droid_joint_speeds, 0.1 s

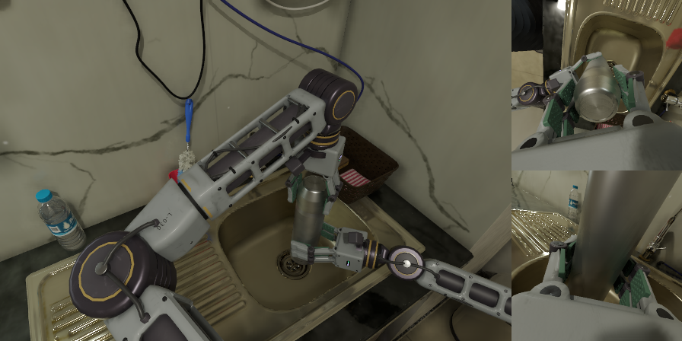R joints 60 5 -84 81 -70 9 -50, 519 350 92, 14 98 -14, 99 -15 -2, 64. L joints 94 67 -74 105 100 -109 26, 517 346 247, -4 -4 -100, 24 97 -4, 65. Torso joints 306. Camera 56 362 737, 71 17 -69, 24 -97 1

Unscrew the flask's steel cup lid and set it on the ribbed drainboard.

[-0.01, 0.00, 0.01, 0.00, 0.00, 0.01, -0.01, 0.54, 0.02, 0.02, -0.03, 0.01, 0.02, 0.04, 1.54, 0.54, 0.001]
